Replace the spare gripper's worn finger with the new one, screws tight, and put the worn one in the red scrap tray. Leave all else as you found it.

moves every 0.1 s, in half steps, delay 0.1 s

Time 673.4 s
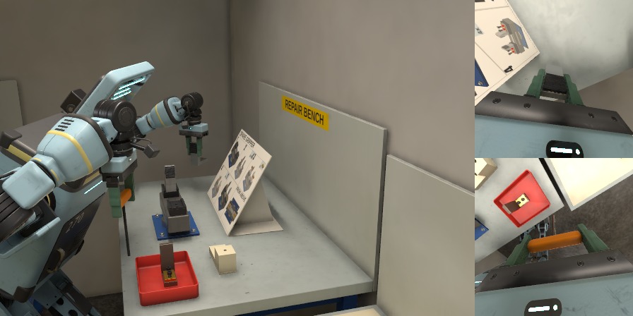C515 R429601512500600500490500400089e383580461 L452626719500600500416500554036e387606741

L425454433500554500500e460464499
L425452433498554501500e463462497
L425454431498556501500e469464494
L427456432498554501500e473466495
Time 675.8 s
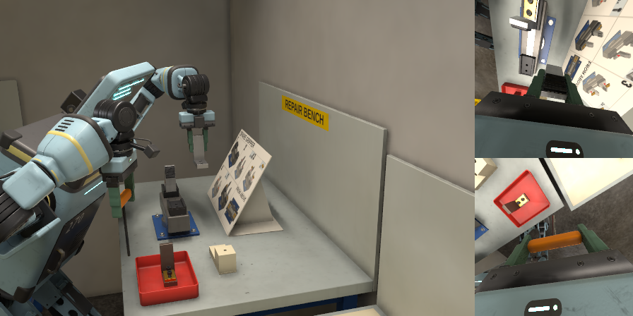C515 R429600512500600500490500400089e383581461 L464601638499600501597500525036e419551702

hold
L501496502499500498500
hold
B496496500
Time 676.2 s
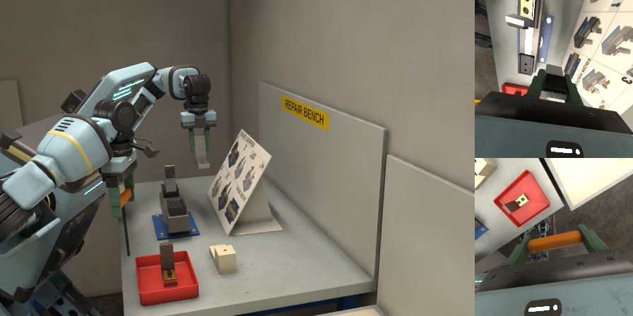C515 R429600512500600500490500400089e383581461 L465601638500600500597500524036e421551701

B488489500
B479481500
B473475499
B470471499
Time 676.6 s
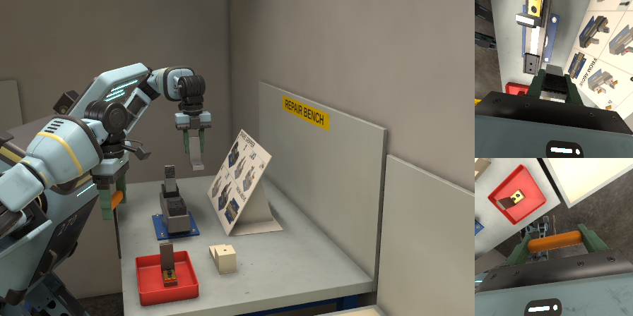C515 R423601508500600500490500400089e378581457 L458601634500600500597500524036e415551698

B471473499
B475478500
B484485500
B494494500
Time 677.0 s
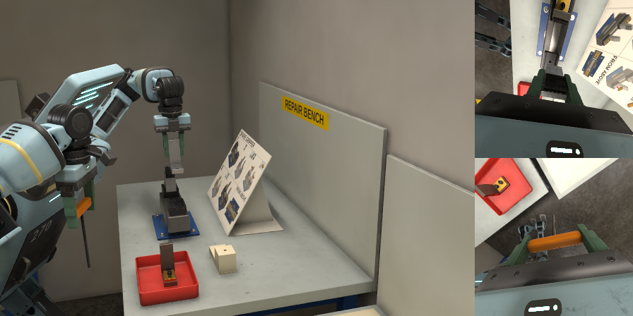C515 R408600498500600500490500401089e363581448 L443600625500600500597500524036e401551689

hold
hold
L501500502
hold
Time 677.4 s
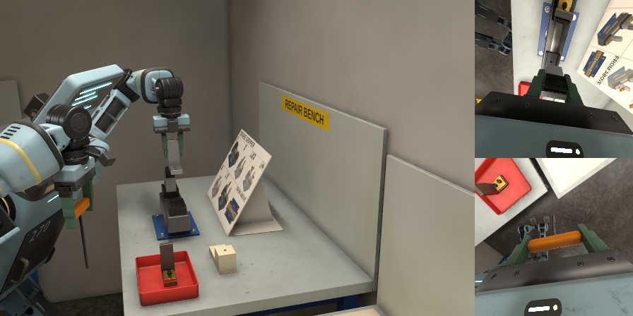C515 R408601499500600500490500401089e361581447 L444601625500600500597500524036e400551688

hold
hold
hold
hold
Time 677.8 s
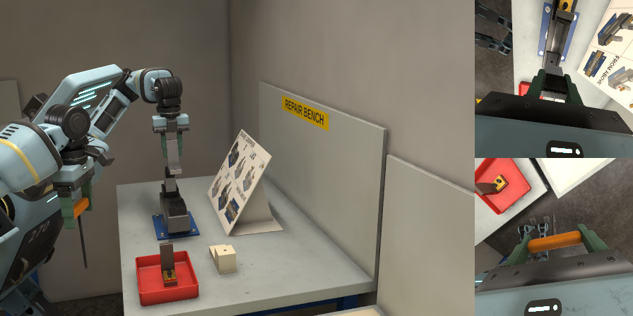C515 R408601498500600500490500401089e361581447 L444601625500600500597500524036e400551688

hold
L498524501
L498550501
L500566500
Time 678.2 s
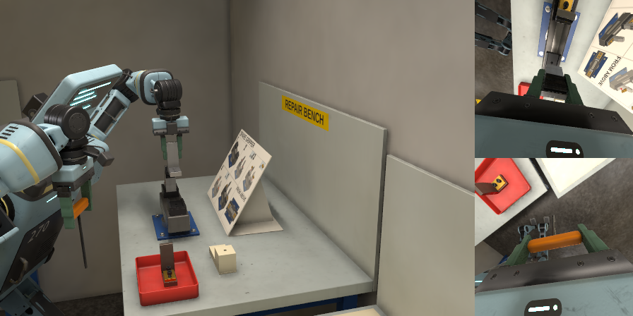C515 R408600498500600500490500401089e361581447 L443604625500600500597500524036e400552688

L499570498
L497568499
L498558501
L498546501
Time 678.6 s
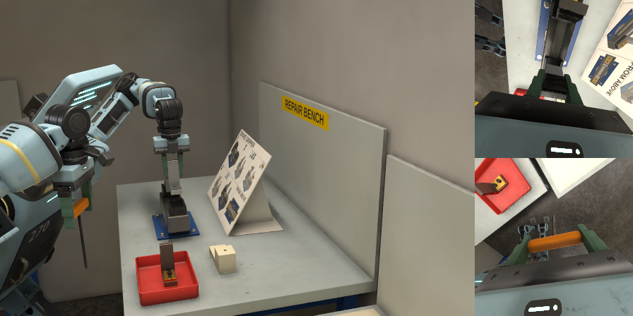C515 R408601498500600500490500401089e361581447 L443619625500600500597500524036e403555690

L498534501
L498518501
hold
hold
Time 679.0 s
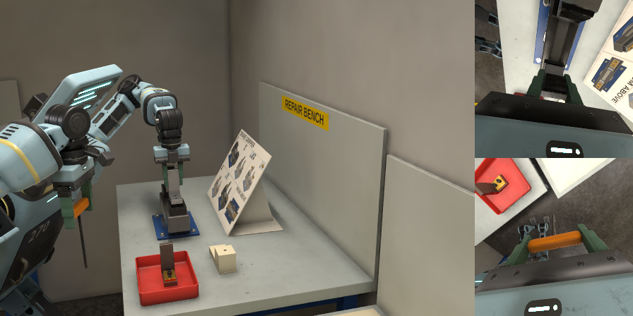C515 R408601498500600500490500401089e361581447 L443626625500600500597500524036e404557690

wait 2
L500502500
L500508500
L500510500
L500510500
